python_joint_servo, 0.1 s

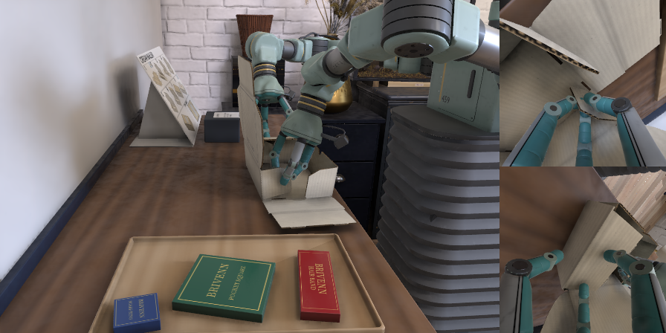R joints 89 38 -84 90 -97 88 111, 537 -102 86, -4 48 -88, -5 88 48, 70, tips 0 -41 146, 36 24 149, -37 24 148. L joints 109 20 -117 108 -128 90 147, 532 112 43, 35 18 -92, 6 97 22, 0, tips 0 11 146, 0 -5 145, -8 0 146. Torso joints 305. Base. Camera 682 941 370, -8 -94 -34, -100 9 1
right.servo_j([1.558, 0.658, -1.465, 1.571, -1.693, 1.542, 1.941])
right.gripper.move(0.070)
right.move_thumb(0.000, -0.041, 0.146)
right.move_index(0.036, 0.024, 0.149)
right.move_middle(-0.037, 0.024, 0.148)
left.servo_j([1.899, 0.352, -2.038, 1.891, -2.227, 1.565, 2.564])
left.gripper.move(0.000)
left.move_thumb(0.000, 0.011, 0.146)
left.move_index(0.000, -0.005, 0.145)
left.move_middle(-0.008, 0.000, 0.146)
torso.move(0.305)
base.move(0.000, 0.000, 0.000)

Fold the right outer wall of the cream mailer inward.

right.servo_j([1.492, 0.721, -1.396, 1.565, -1.612, 1.488, 1.876])
right.gripper.move(0.071)
right.move_thumb(0.000, -0.042, 0.147)
right.move_index(0.037, 0.024, 0.148)
right.move_middle(-0.038, 0.023, 0.148)
left.servo_j([1.895, 0.353, -2.040, 1.890, -2.229, 1.564, 2.563])
left.gripper.move(0.031)
left.move_thumb(0.000, -0.014, 0.130)
left.move_index(-0.026, 0.016, 0.118)
left.move_middle(0.024, 0.014, 0.119)
